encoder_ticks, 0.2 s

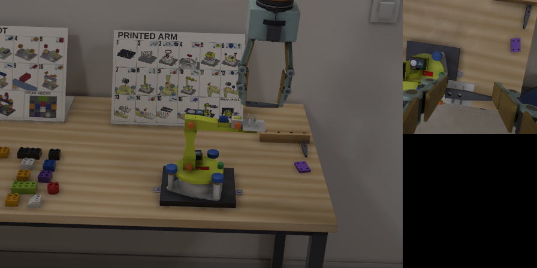R joints 33 25 98 2 55 -124, 665 -396 1080, 4 0 -100, -100 -1 -4, 83. Torso joints 42. Base. Camera 836 1163 1813, -1 -88 -48, -100 -1 4
2418,2338,3160,2065,2674,640,83,42,0,0,2048

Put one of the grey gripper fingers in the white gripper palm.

2419,2346,3165,2067,2672,639,70,42,0,0,2048
